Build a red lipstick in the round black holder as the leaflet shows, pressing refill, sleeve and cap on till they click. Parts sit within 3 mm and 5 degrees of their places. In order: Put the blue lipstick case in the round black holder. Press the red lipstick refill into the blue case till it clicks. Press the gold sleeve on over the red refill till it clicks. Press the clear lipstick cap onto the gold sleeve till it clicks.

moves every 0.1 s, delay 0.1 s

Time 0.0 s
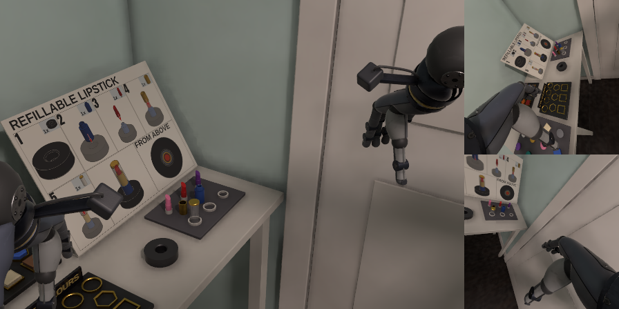C529 R562596419500600500485500599096t515488623i521606624m504606625r487607622l472604602e641571377 L447609363500600500516500401096t515512623i521394624m504394625r487393622l472396602e445615281

hold
L501500500
L501500501 B500500501
R499500500 L501500500 B501500503
R497500499 L501500499 B502500504
R496500500500499500500 L502500500500501500500 B502500506
R497500500 L503500501 B502500507
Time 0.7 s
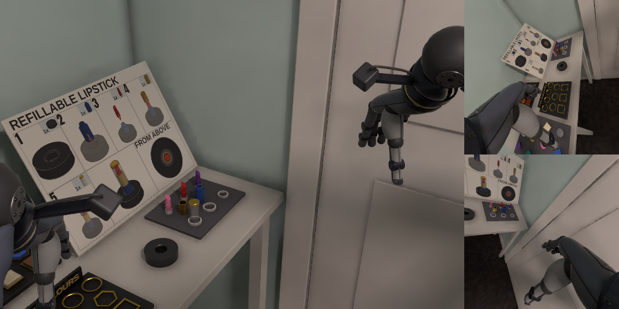C529 R560596419500600500483500599096t515488623i521606624m504606625r487607622l472604602e640571378 L447609362500600500516500401096t515512623i521394624m504394625r487393622l472396602e445615281

R497500499 L504499501500501500500 B503500508
R497499499 L505499502500501500500 B503500509
R498500500500499500500 L506500504500502500500 B504500510
R498500500 L506500504500502500500 B504500511
R498500500 L507500504500502500500 B505500513
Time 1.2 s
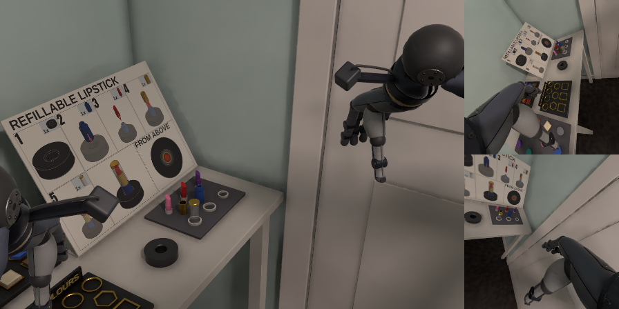C529 R553596420500600500479500598096t515488623i521606624m504606625r487607622l472604602e635571382 L447609361500600500517500401096t515512623i521394624m504394625r487393622l472396602e444615279

R497500500 L508500504500502500500 B505500514
R497500500500499500500 L509500505500502500500 B505500515
R498500500 L509500506500503500500 B506500516
R498500499 L511500507500503500500 B506500517
R498500499 L511500508500503500500 B506500517
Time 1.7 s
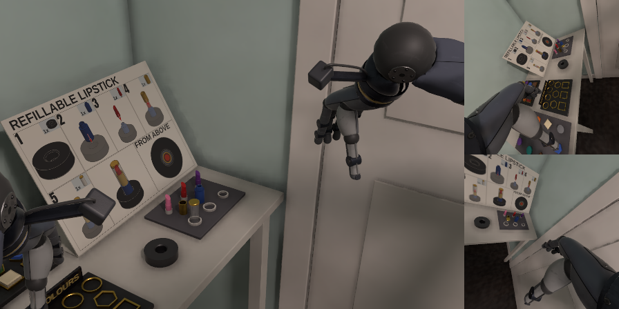C529 R542596422500600500472500596096t515488623i521606624m504606625r487607622l472604602e628571388 L446609360500600500518500402096t515512623i521394624m504394625r487393622l472396602e443614278

R498500499 L512500508500504500500 B507500518
R498500499 L513500508501504499500 B507500519
R498500500500499500500 L513500508501503499500 B507500520
R498500500 L513499508500503500500 B508500521
R498500499 L514500509500504500500 B508500522
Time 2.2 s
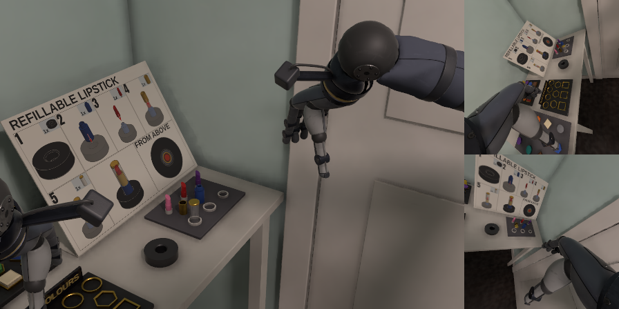C529 R530596422500600500464500593096t515488623i521606624m504606625r487607622l472604602e618571396 L445609359500600500519500402096t515512623i521394624m504394625r487393622l472396602e442614277

R498500500 L515500510500505500500 B508500522
L515500510500505500500e502503514 B508500523
R499500499 L516500511500504500500 B509500523
R499500499 L516500511500504500500 B509500524
L516500512500505500500 B509500524
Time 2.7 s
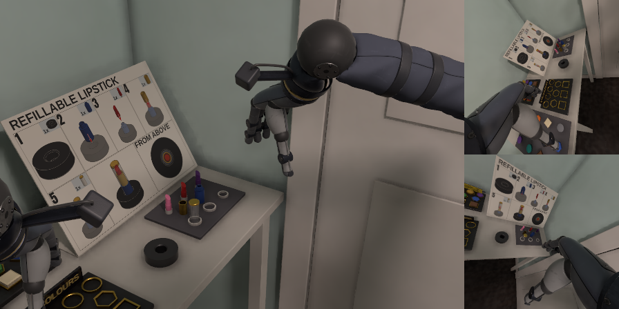C529 R515596423500600500456500590096t515488623i521606624m504606625r487607622l472604602e605571404 L445609359500600500519500402096t515512623i521394624m504394625r487393622l472396602e441614277

R499500500500499500500 L516500512500505500500 B509500524
L517499512501505500500 B509500524
L517499512501505499500 B509500525
R500500499 L517500511500505499500 B509500525
L517500512500505500500 B509500525
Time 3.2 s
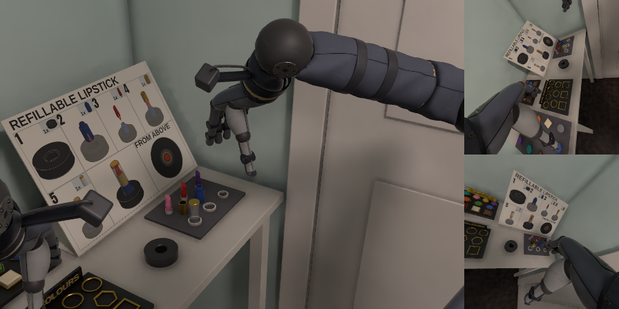C529 R499596422500600500447500585096t515488623i521606624m504606625r487607622l472604602e591571411 L445609359500600500519500402096t515512623i521394624m504394625r487393622l472396602e440615278

L517500513500505500500 B509500525
L518500513500505500500 B509500525
L517500512500505500500 B508500524
L517500512500505500500 B508500524
R501499500 L517499512500505500500 B509500524
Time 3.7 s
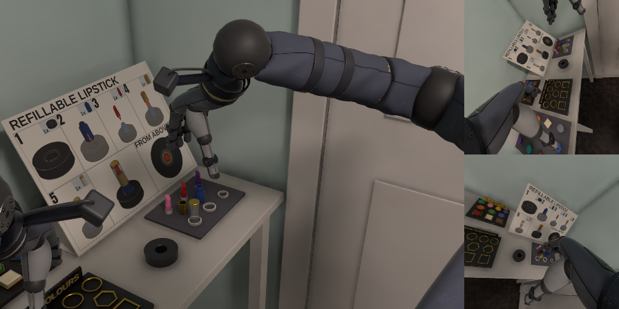C529 R485596419500600500440500580096t515488623i521606624m504606625r487607622l472604602e577571418 L446609359500600500518500402096t515512623i521394624m504394625r487393622l472396602e439615278

L517500512500505500500 B509500523
L516500513500504500500 B508500523
R501500501 L516500512501504500500 B508500522
L516499511501505500500 B508500522
R502500500500501500500 L516500511500505499500 B508500521
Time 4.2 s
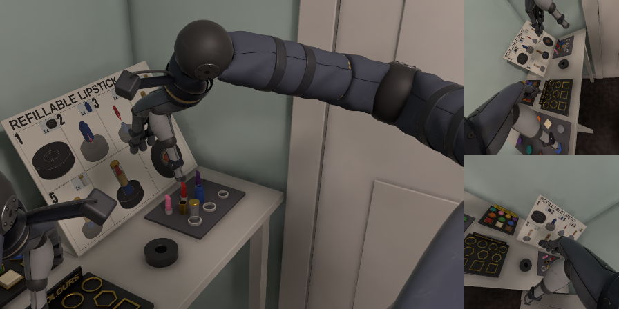C529 R471596416500600500433500574096t515488623i521606624m504606625r487607622l472604602e563571422 L446609360499600500518500402096t515512623i521394624m504394625r487393622l472396602e439616280

R501500501 L515500511500504499500 B508500521
R501500502 L515500512500504500500 B507500520
R502500501 L514500511500504500500 B507500519
R503500501 L514499510500504500500 B507500517
L513499510500504500500 B506500517
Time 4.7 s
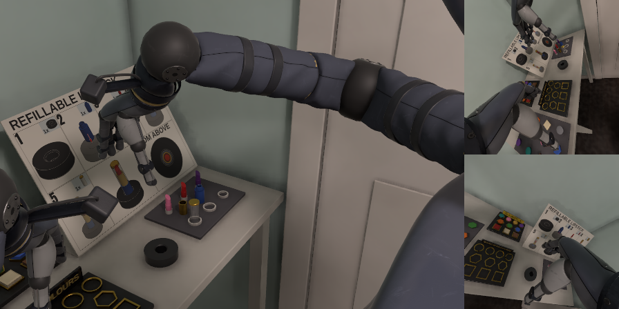C529 R461596412500600500428500569096t515488623i521606624m504606625r487607622l472604602e551571426 L446609361500600500518500402096t515512623i521394624m504394625r487393622l472396602e438616281

R501500501500501500500 L512500510500504500500 B506500516
R502499501 L511500508501504500500 B506500515
R502499501 L511500508501503500500 B505500514
R502500501 L511500508500503500500 B504500513
R502500501 L510499507500503500500 B504500511
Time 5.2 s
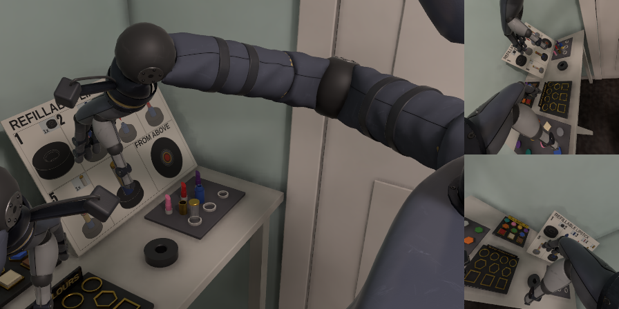C529 R453596409500600500425500566096t515488623i521606624m504606625r487607622l472604602e542571428 L447609362500600500517500401096t515512623i521394624m504394625r487393622l472396602e438616282

R502500502500501500500 L509500507500503500500 B504500510
R502500502 L508500507500502500500 B504500509
R502500502 L506500506500502500500 B503500508
R502500502 L506500505500502500500 B503500507
R503499501 L506500504500502500500 B502500506
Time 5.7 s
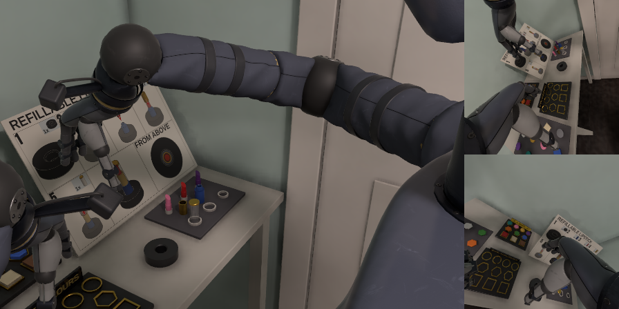C529 R448596408500600500423500564096t515488623i521606624m504606625r487607622l472604602e536571429 L447609363500600500516500401096t515512623i521394624m504394625r487393622l472396602e438616283

R502499502500501500500 L504499504 B501500505
R502500502 L503500503500501500500 B501500503
R503500502 L503500503
R503500503 L503500503500501500500
R502500502500501500500 L502500502
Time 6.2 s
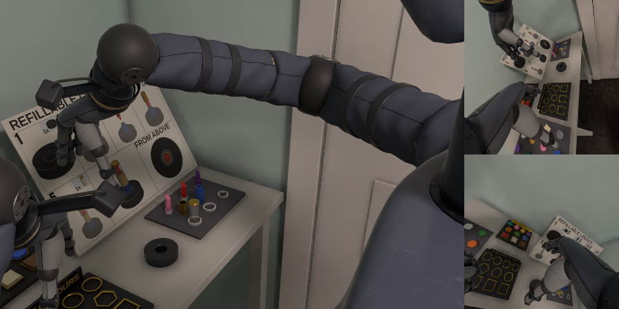C529 R448596408500600500423500564096t515488623i521606624m504606625r487607622l472604602e535571430 L448609364500600500515500401096t515512623i521394624m504394625r487393622l472396602e438616284

R502500501 L501500502
hold
L500499500
hold
hold
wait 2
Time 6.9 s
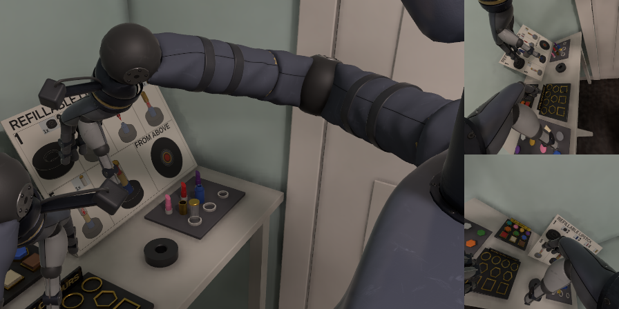C529 R448596409500600500423500564096t515488623i521606624m504606625r487607622l472604602e536571430 L449609365500600500514500401096t515512623i521394624m504394625r487393622l472396602e438616285

Ri501500500r500487501l500497502
Ri502500500m501500500r500460494l502476507
Ri502500500m502500500r502440468l506444494
Rr503451451l507440465
Rr503477455l504464454
Rl501493468
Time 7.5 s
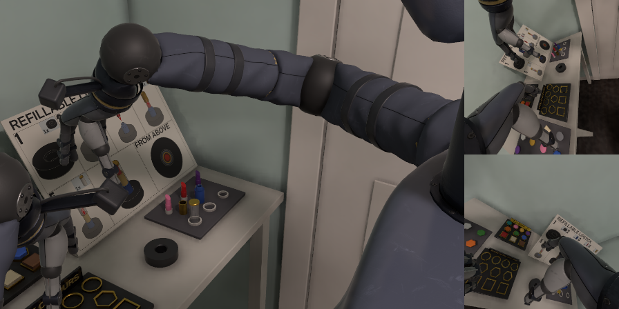C529 R448596409500600500423500564096t515488623i523605624m506606625r489544591l477547595e536571430 L449609365500600500514500401096t515512623i521394624m504394625r487393622l472396602e438616285

Rr500500492l500501487
Rt500501501i500497501m500498500r500501497l501501495
R504503507500501500500t500510501i500487501m500490500
R508508516500502500500t500512501i500486501m500488500
R513514528500503500500t500515501i501489500m500488500
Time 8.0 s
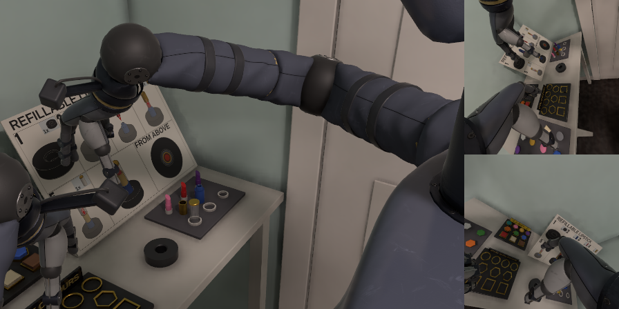C529 R449597410500600500424500565095t515491624i523600626m506603625r490540566l479539560e537571431 L449609364500600500514500401096t515512623i521394624m504394625r487393622l472396602e438616285

R518518537500505500500t500513500i501490500m500488500
R520520542501506501500t500513500i500489500m500488500
R519521543501507501500t500513500i500489500m500488500
R519521542501508501500t500512500i500489500m501488500
R519522542501509500500t500510500i500493500m501488500
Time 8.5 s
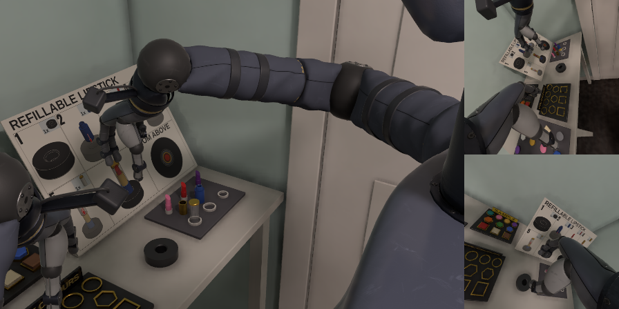C529 R458606430500600501430499572053t515513624i524580626m506582625r490540566l479539560e551576436 L449609365500600500514500401096t515512623i521394624m504394625r487393622l472396602e438616285

R519522542501509500500t500502500i500494500m500495500
R518522541501509501500t500502500i500496500m500496500
R519522541501509501500i500498500
R520522542501509501500t500509499i499495499m500494499r500500498l500500498
R520523542501508501500t500501500i500499500m500499500r499500500l500500499
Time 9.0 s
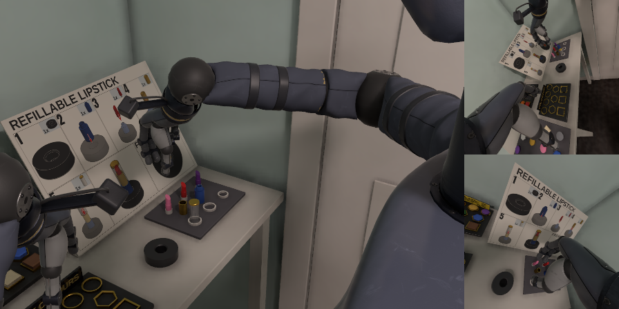C529 R468619453499600502443497582035t515521624i524571626m507571625r490540566l479539560e563580438 L449609365500600500514500401096t515512623i521394624m504394625r487393622l472396602e438616285

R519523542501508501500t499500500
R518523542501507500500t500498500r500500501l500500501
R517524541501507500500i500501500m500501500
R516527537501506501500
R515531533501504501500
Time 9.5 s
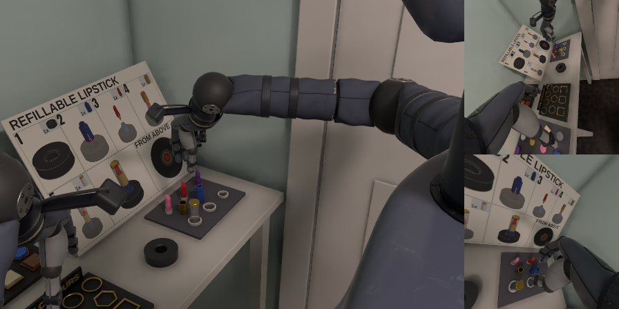C529 R478632476499600504456496590031t515524624i524570626m507570625r490540566l479539560e570583438 L449609365500600500514500401096t515512623i521394624m504394625r487393622l472396602e438616285

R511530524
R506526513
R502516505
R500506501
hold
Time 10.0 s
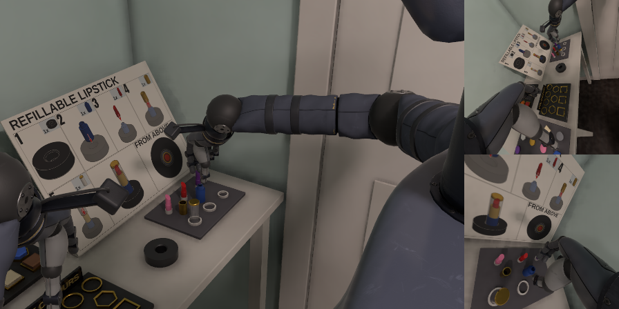C529 R483646488498600504459495591032t515524624i524570626m507570625r490540566l479539560e571588437 L449609365500600500514500401096t515512623i521394624m504394625r487393622l472396602e438616285

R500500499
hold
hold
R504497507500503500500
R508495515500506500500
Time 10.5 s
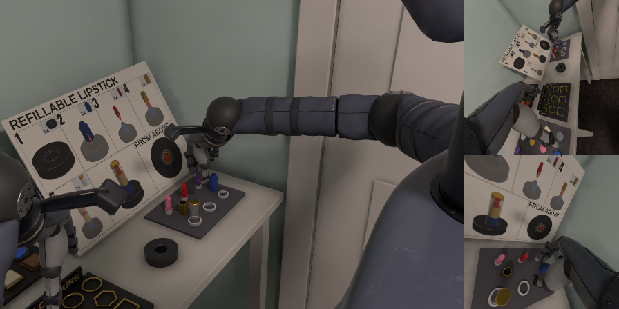C529 R483646488498600505460495591032t515524624i524570626m507570625r490540566l479539560e571588437 L449609365500600500514500401096t515512623i521394624m504394625r487393622l472396602e438616285

R512497521500509500500
R514501522500511500500
R512505519500509500500
R509507513500506500500
R505505506
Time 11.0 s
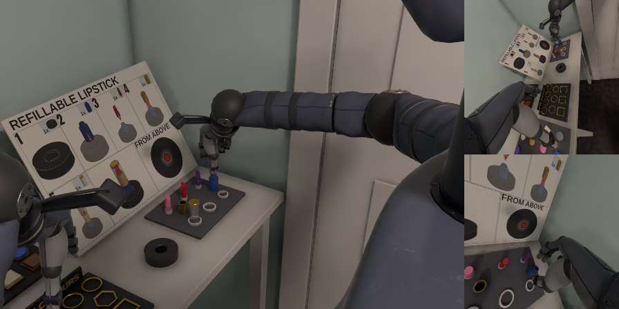C529 R490646498499600504475495597032t515524624i524570626m507570625r490540566l479539560e569587437 L449609365500600500514500401096t515512623i521394624m504394625r487393622l472396602e438616285

hold
hold
R500506500
R500513500501500500500
R500516500
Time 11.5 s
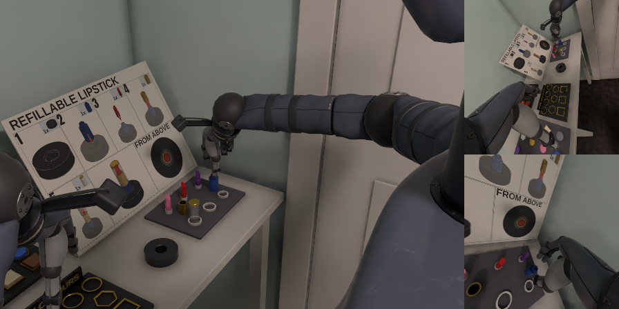C529 R490649499499600505476495597032t515524624i524570626m507570625r490540566l479539560e569588437 L449609364500600500514500401096t515512623i521394624m504394625r487393622l472396602e438616285

R500515499
R500512499
R500509499
R500505500
hold
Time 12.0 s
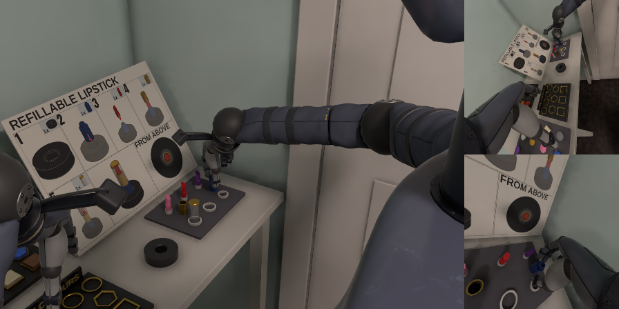C529 R490656499499600505476495597032t515524624i524570626m507570625r490540566l479539560e567591436 L449609365500600500514500401096t515512623i521394624m504394625r487393622l472396602e438616285

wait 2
Rt500508500i500494500m500495500
R501500499t500510500
Rt500504500i500494500m500495500
Rt500503500i500494500m500495500
Ri500498499m500499499
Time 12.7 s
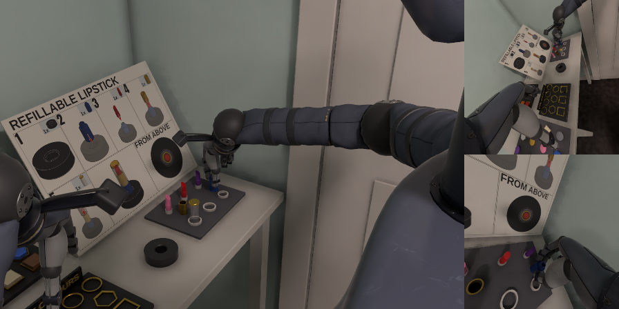C529 R491656499499600505476494597019t515531624i524564626m507566625r490540566l479539560e568591436 L449609365500600500514500401096t515512623i521394624m504394625r487393622l472396602e438616285

Rt501509497i499496498m500497498r500500498l500500498
R500499500t501515495i499495498m499495498r500500497l501500497
R500493501t501516495i499493498m499493498r500500497
R499485500r500500497l501501497
R496474493i499492498m500492497r500500497
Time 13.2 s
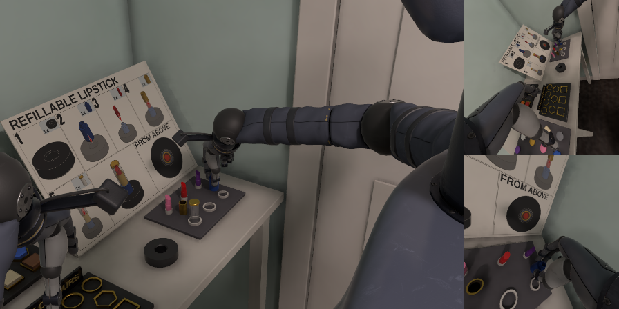C529 R491655499499600505476494597015t515533623i524563625m506565625r490540563l479539557e568591436 L449609365500600500514500401096t515512623i521394624m504394625r487393622l472396602e438616285

R492466484500499500500r500500497l500500498
R487469471500497500500r500500497l500500498
R483479461499495500500
R480489455499492500500r500501497l500501498e501503499
R480496452499491500500
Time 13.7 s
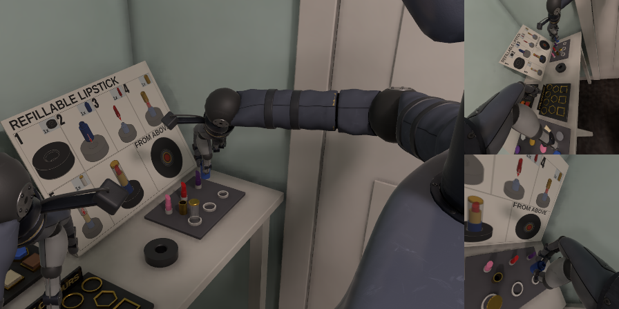C529 R485641487498600505472494596015t515533624i524562625m506564625r490540559l479540554e571586437 L449609364500600500514500401096t515512623i521394624m504394625r487393622l472396602e438616285

R480501450499491501500
R480503450499490501500r499501499l500501498
R479504449499491500500
R479507448499492500500
R480514450499492501500r500501499
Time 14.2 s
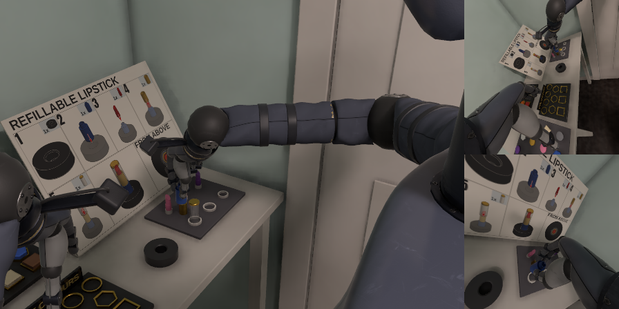C529 R474641460496600504456495590015t515533624i524562625m506564625r490542557l478542551e568589436 L449609365500600500514500401096t515512623i521394624m504394625r487393622l472396602e438616285

R484520456499494501500
R490522471499497500500
R496521486
R499512496
R500504499
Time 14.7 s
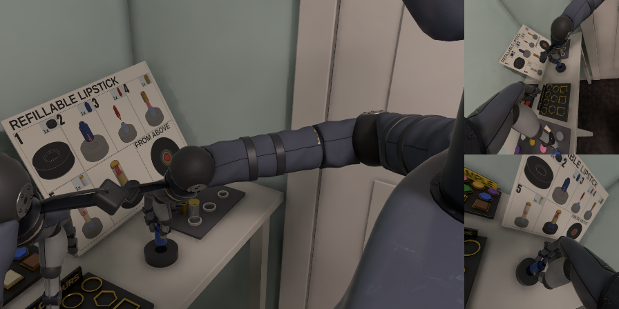C529 R467651441496600503448496586015t515533624i524562625m506564625r490542556l478542551e562596433 L449609364500600500514500401096t515512623i521394624m504394625r487393622l472396602e438616285

hold
hold
R499501501
R499504501501500499500
R499506501
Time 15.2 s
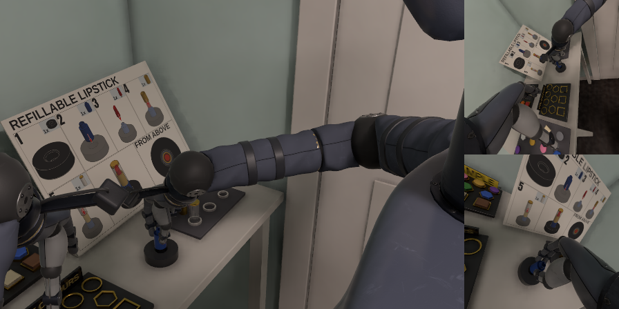C529 R466652441496600503448496586015t515533624i524562625m506564625r490542556l478542551e561596433 L449609364500600500514500401096t515512623i521394624m504394625r487393622l472396602e438616285

R499506500
R500507500
R500508500
R501510500
R500510501
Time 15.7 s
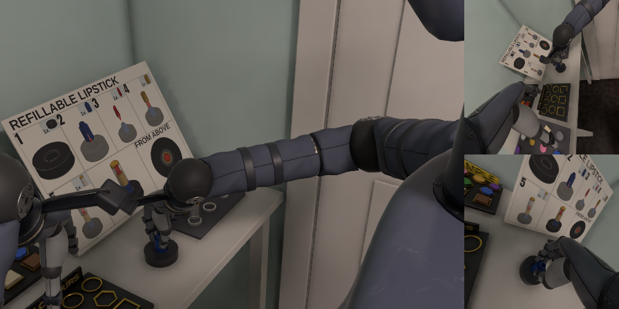C529 R467656441496600503448495586015t515532624i524562625m506564625r490542556l478542551e561598432 L449609364500600500514500401096t515512623i521394624m504394625r487393622l472396602e438616285

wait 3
R500502500
Rt500512496i499495498m500495498
R500501501t500504499i500498499m500498499
R500500501t500499500i500501500m500501500
Rt500498500i500502500m500502500
R499498500t500497500i500503500m500503500
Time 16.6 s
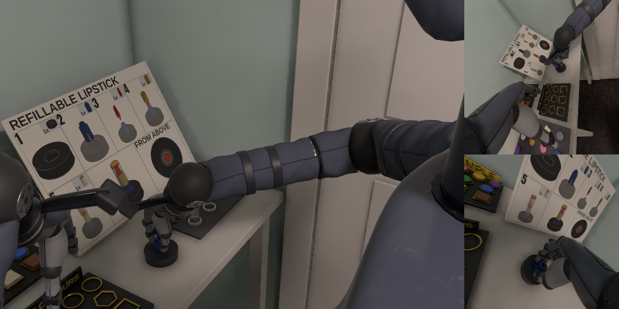C529 R466657441496600503448495586017t515531624i524562625m506564625r490542556l478542551e561598432 L449609364500600500514500401096t515512623i521394624m504394625r487393622l472396602e438616285

R499492500t500496500i500504500m500504500
R500485500t500496500i500505500r500500503l500499504
R501476505t500497500r500499504l500499503
R502471512t500498500i500503500r500498507l501498505
R504478527500499499500r500500504l500500503
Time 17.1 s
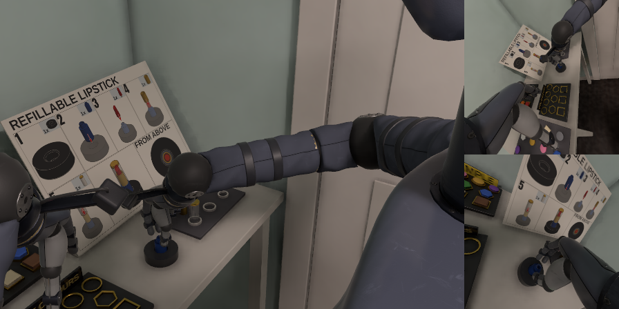C529 R466651442496600503448495586027t515526624i524568625m506569625r490542559l478541553e561596433 L449609365500600500514500401096t515512623i521394624m504394625r487393622l472396602e438616285

R506489541r500500503l500500503
R506497547500498500500r500500502l500500502
R507500547501498500500r500500502
R508499548501498500500r500500502l500500501
R509498549l500500501
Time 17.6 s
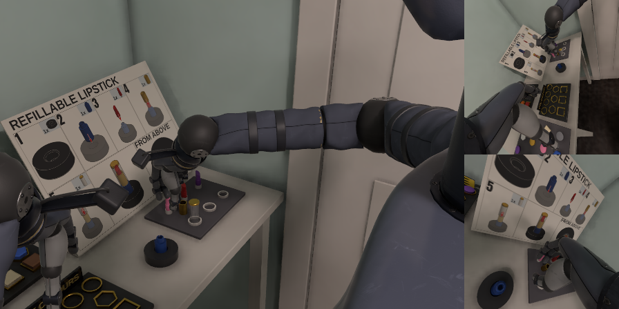C529 R469645463497600504446496584029t515525624i524569625m506569625r490541564l478540558e565590436 L449609365500600500514500401096t515512623i521394624m504394625r487393622l472396602e438616285

R509499547501499500500r500499501
R508502543r500499501
R505505532
R503508520l501499501
R502506510
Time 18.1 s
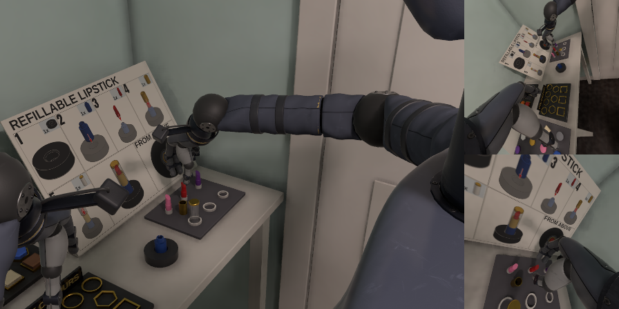C529 R473646486498600504445495583029t515525624i524569625m506569625r490540566l478540559e564588436 L449609365500600500514500401096t515512623i521394624m504394625r487393622l472396602e438616285

hold
hold
hold
R499507499500499500500t500503500i500497500m500497500
R499514498i500496500
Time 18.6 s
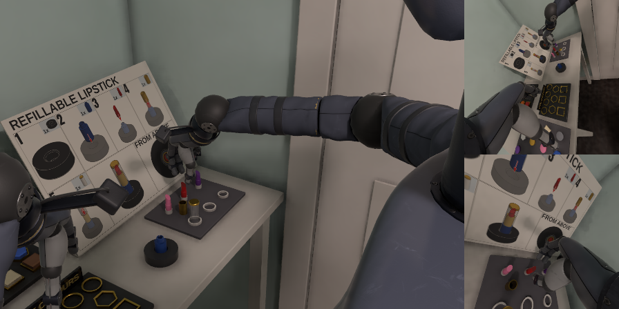C529 R474647489497600505445495583029t515525624i524569625m506569625r490540566l479539559e563588436 L449609365500600500514500401096t515512623i521394624m504394625r487393622l472396602e438616285

R500518498t500500501i500501500m500501500
R501519500t500505499i499499500m500499500r500500499l500500499
R502517500t500501500i500498500r500501500l501500500
R501514500t501505499i499497500r500500499l500500499
R501508500t501510498i499495499m500495499r500500497l500501498
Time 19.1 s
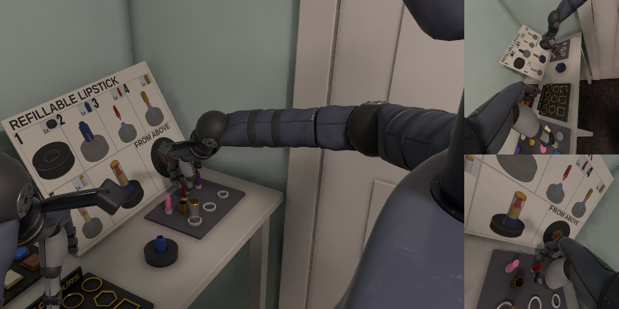C529 R474656488497600504444495583022t515529624i524567625m506566625r490540566l479539559e562592435 L449609365500600500514500401096t515512623i521394624m504394625r487393622l472396602e438616285

Rt500501500i500499500m501500500r500499500l500500501
Rt499496501i501501501m500501501r500500501
Ri501502501m500502501
Rt500501501i500497501m500497501
R499501499t500504500i500494500m500495500
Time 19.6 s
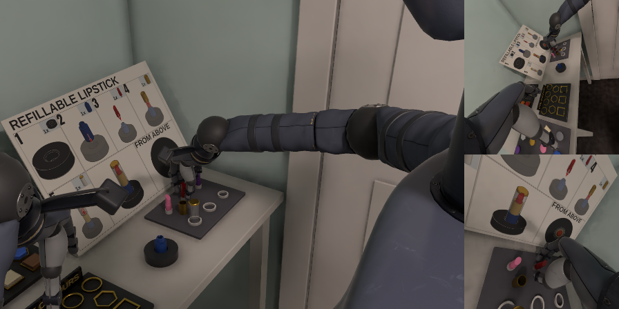C529 R474658489497600504444495583020t515530624i524565626m506565625r490540566l479539560e561593434 L449609365500600500514500401096t515512623i521394624m504394625r487393622l472396602e438616285

R498501499t500505500i500493500m500495500
Rt500505500i500493500m500494500
Rt500504500i500493500m500495500
Rt500504500i500493499m500499500
Rt500503499i499497499m500498499l500500499
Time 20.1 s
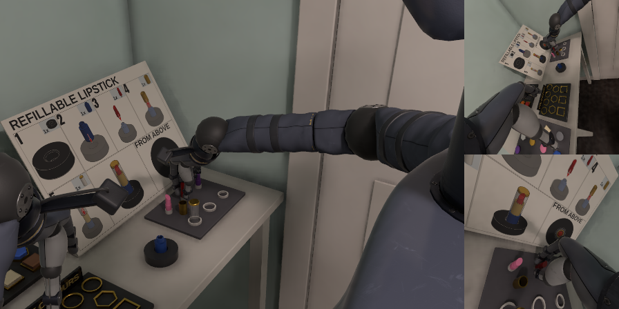C529 R474658488497600504444495583007t515535625i524556626m506559626r490540566l479539560e561593434 L449609365500600500514500401096t515512623i521394624m504394625r487393622l472396602e438616285

R500499500t501509497i499497498m500495497r500500498l500500498
R500493500t501510496m500494497r500500497l501500497
R499485499t501511496i499495498m499493497r500500497
R498477493t501510497r500500497l501501497
R498473484r500500497
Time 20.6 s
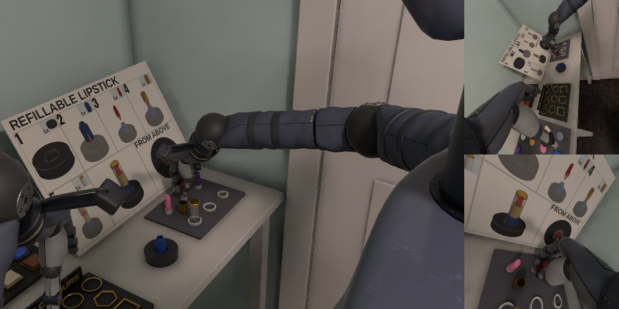C529 R473655488497600504444495583004t515537624i524554625m506558625r490540563l479539557e561592435 L449609365500600500514500401096t515512623i521394624m504394625r487393622l472396602e438616285

R496475471r500500497l500500498
R494482459499501500500r500500497l500500498
R493490453500501499500t501512496i499495498m500492497l500500498
R492496451500501499500t501513496i498494498r500501497l500501498
R491500452t501514495m500491496l500501498
